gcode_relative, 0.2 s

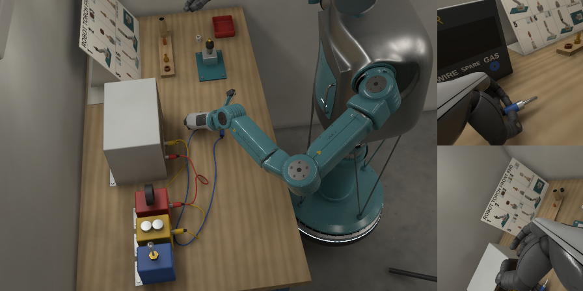R 565 -75 374, 67 70 -24, 47 -66 -59, 13, tips 17 27 106, 17 67 108, 6 43 74. L 566 57 12, -6 -45 -89, -99 12 0, 2, tips 18 -34 106, 18 -58 108, 7 -43 70. Base. Camera 579 1054 1244, -4 -59 -80, -99 11 -3

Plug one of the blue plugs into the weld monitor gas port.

T2 G91 G1 X-0.1 Y0.2 Z9.6 A0.0 B0.0 C0.0 S0.0
T2 M100 (thumb) -1.9 7.6 5.2
T2 M100 (index) -2.1 -6.1 5.4
T2 M100 (middle) 0.0 0.0 -1.0
